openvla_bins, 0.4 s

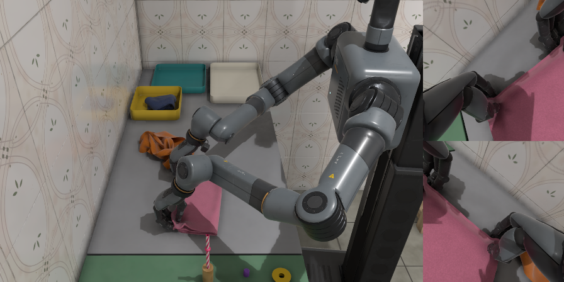R -83 116 1381, 20 81 55, -98 13 15, 2, tips 18 40 121, 25 59 124, 6 59 124, -13 56 121. L -106 228 1222, 20 82 54, 97 -6 -25, 2, tips 18 -40 121, 25 -59 124, 6 -59 124, -13 -55 121. Base. Camera 1734, 0 -82 -58

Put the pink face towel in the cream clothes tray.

129 126 126 128 128 128 1 128 129 127 128 125 128 128 126 128 128 127 128 129 125 126 128 128 128 0 128 127 128 128 129 128 128 129 128 128 129 128 128 128 128
